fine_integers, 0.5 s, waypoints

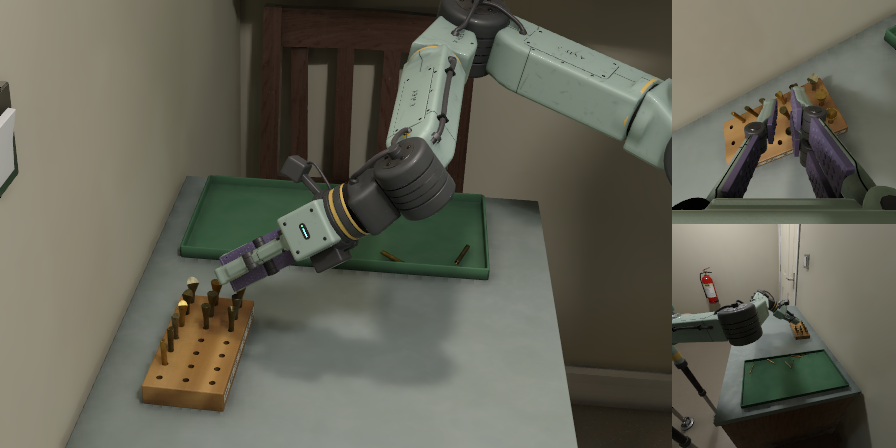R 802 165 105, 81 -8 -58, -33 -88 -34, 13. Base. Camera 635 1270 790, 4 -87 -49, -100 -7 4
80245,16521,10496,-25730,6934,-13505,1322,0,0,0

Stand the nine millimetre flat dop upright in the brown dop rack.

77216,12724,10484,-23059,13135,-8814,1325,11,-7,-2
